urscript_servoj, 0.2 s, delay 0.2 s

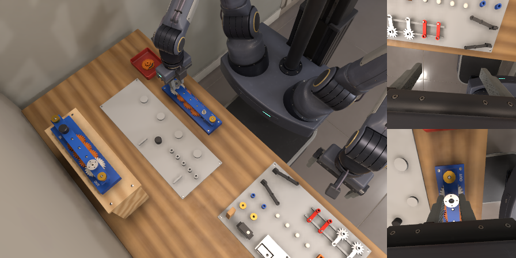R joints -25 11 -16 109 -19 65 111, 386 -201 78, 0 0 -100, -100 4 0, 27. L joints 11 -4 1 98 -20 83 -8, 342 354 170, 0 0 -100, 0 -100 0, 110. Torso joints 380. Base. Camera 723 279 990, -26 -32 -91, -71 70 -4
servoj([-0.4434, 0.1837, -0.2719, 1.9100, -0.3302, 1.1375, 1.9383]) # right
rq_move(193) # right
servoj([0.1903, -0.0772, 0.0229, 1.7108, -0.3449, 1.4556, -0.1363]) # left
rq_move(0) # left
set_torso([0.380])
set_base([0.000, 0.000, 0.0000])

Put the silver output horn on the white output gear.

servoj([-0.4403, 0.1873, -0.2734, 1.9167, -0.3317, 1.1251, 1.9376]) # right
rq_move(207) # right
